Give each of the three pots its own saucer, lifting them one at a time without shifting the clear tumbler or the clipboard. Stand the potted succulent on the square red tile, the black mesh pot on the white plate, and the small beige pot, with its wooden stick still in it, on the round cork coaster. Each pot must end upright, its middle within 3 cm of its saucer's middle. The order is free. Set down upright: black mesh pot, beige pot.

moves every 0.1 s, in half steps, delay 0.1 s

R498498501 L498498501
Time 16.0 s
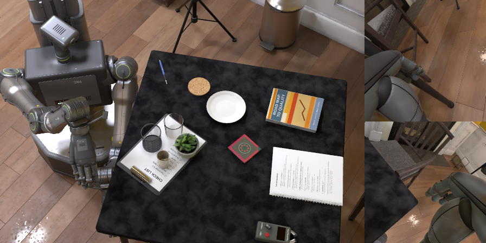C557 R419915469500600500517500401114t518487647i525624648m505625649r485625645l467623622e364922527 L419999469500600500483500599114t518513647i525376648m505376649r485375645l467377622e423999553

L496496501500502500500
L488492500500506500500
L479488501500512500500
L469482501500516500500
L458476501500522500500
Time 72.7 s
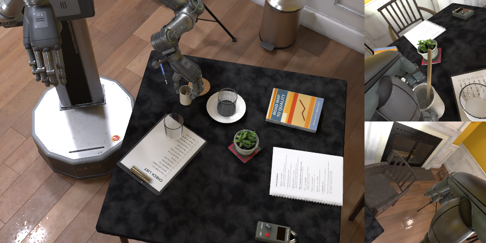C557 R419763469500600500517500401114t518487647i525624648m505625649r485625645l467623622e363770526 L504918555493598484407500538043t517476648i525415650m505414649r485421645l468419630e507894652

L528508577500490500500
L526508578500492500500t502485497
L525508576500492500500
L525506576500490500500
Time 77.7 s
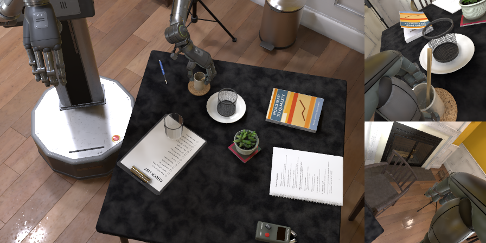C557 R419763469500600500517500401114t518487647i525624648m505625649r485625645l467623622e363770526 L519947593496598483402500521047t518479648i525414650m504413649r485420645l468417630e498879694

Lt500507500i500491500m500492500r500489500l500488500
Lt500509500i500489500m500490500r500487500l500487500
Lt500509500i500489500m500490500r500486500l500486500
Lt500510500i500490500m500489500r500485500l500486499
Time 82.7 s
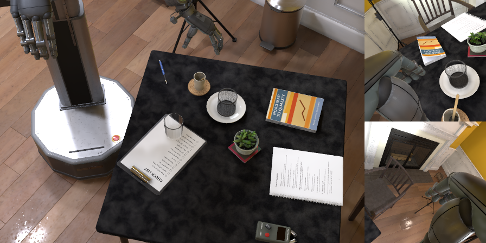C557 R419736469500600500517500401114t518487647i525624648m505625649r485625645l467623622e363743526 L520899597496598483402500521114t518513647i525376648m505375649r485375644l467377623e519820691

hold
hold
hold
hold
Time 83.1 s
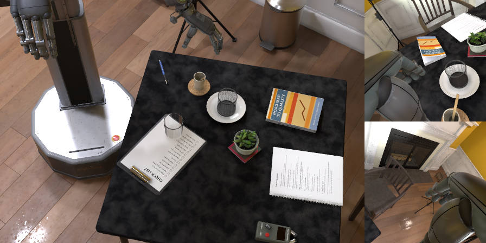C557 R419735469500600500517500401114t518487647i525624648m505625649r485625645l467623622e363743526 L520899597497598483402500521114t518513647i525376648m505375649r485375644l467377623e519820691

hold
hold
hold
hold
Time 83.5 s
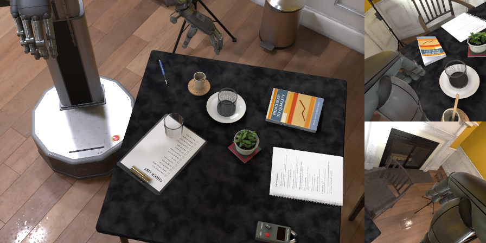C557 R419735469500600500517500401114t518487647i525624648m505625649r485625645l467623622e363743526 L520899597496598483402500521114t518513647i525376648m505375649r485375644l467377623e519820691

done
